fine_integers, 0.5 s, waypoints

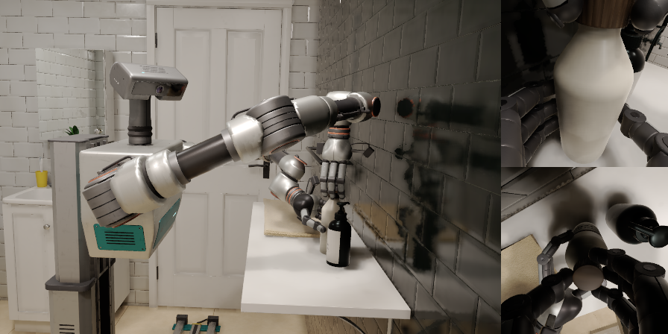R 585 14 1185, 0 0 -100, -38 -93 0, 28, tips 0 -20 145, 23 14 146, 0 26 147, -23 14 146. L 583 18 1084, 56 -77 -31, -81 -59 0, 55, tips 0 41 145, 23 -32 147, 0 -32 146, -23 -33 146. Base. Camera 381 -1129 1419, -3 99 -15, 100 3 3
58543,1411,118452,30826,-6001,-67,2815,0,-2005,14456,2303,1364,14609,0,2580,14712,-2303,1361,14617,58293,1767,108382,19515,-9851,14142,5521,0,4054,14462,2303,-3198,14664,0,-3237,14645,-2303,-3279,14632,0,0,0

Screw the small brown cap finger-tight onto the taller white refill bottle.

58705,1197,118441,26066,-17507,20,1092,0,1037,12905,2303,241,14114,0,-372,13624,-2303,246,14148,58253,1780,108377,19509,-9858,14140,4027,0,497,13380,2303,-1205,14171,0,-1236,14143,-2303,-1290,14150,0,14,-3
